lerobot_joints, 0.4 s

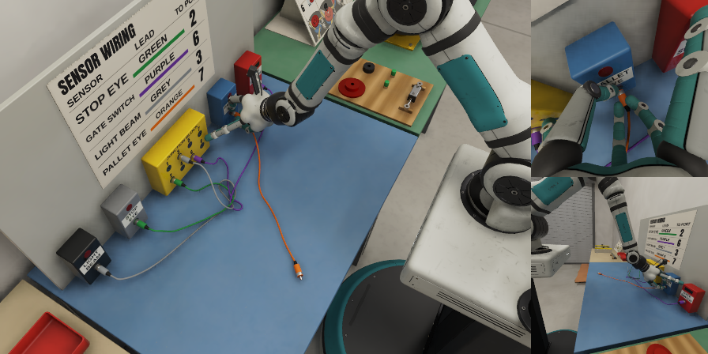R joints 3 41 116 15 -29 153, 706 -67 61, 76 -17 -63, -65 -19 -73, 18, tips 0 -16 147, 113 -37 129, 11 14 147, -11 14 147, -113 -37 129. Torso joints 687. Base. Camera 207 618 958, 30 -49 -82, -86 -51 -1
{"j1.pos": 3.2, "j2.pos": 40.8, "j3.pos": 116.1, "j4.pos": 15.4, "j5.pos": -28.5, "j6.pos": 153.1, "grip.pos": 11, "thumb_x.pos": 0.0, "thumb_y.pos": -15.7, "thumb_z.pos": 146.5, "index_x.pos": 113.0, "index_y.pos": -36.8, "index_z.pos": 128.9, "middle_x.pos": 10.7, "middle_y.pos": 13.7, "middle_z.pos": 147.0, "ring_x.pos": -11.0, "ring_y.pos": 13.6, "ring_z.pos": 147.1, "little_x.pos": -112.5, "little_y.pos": -36.7, "little_z.pos": 129.3, "t1.pos": 687.5, "forward.pos": 0.0, "left.pos": 0.0, "turn_left.pos": 0.0}

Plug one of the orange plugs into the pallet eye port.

{"j1.pos": 4.2, "j2.pos": 43.5, "j3.pos": 118.5, "j4.pos": 6.8, "j5.pos": -41.4, "j6.pos": 160.0, "grip.pos": 14, "thumb_x.pos": 0.0, "thumb_y.pos": -16.1, "thumb_z.pos": 146.9, "index_x.pos": 112.9, "index_y.pos": -36.8, "index_z.pos": 128.9, "middle_x.pos": -19.3, "middle_y.pos": 8.0, "middle_z.pos": 131.0, "ring_x.pos": 19.0, "ring_y.pos": 7.9, "ring_z.pos": 131.2, "little_x.pos": -112.4, "little_y.pos": -36.6, "little_z.pos": 129.3, "t1.pos": 687.5, "forward.pos": 0.1, "left.pos": 0.0, "turn_left.pos": 0.0}
